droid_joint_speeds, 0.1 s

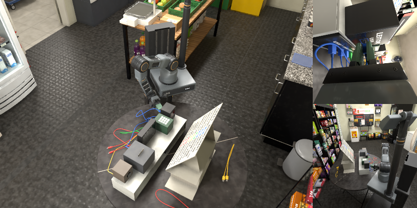R joints 67 59 140 105 95 -109, 329 -167 142, 99 13 0, 0 0 100, 12. Torso joints 520. Base. Camera 1545 -642 1535, -66 24 -72, 33 94 1

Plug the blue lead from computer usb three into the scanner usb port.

[-0.08, 0.00, 0.02, 0.07, 0.03, -0.02, 1.00, 0.000, 0.000, 0.000, 0.00]
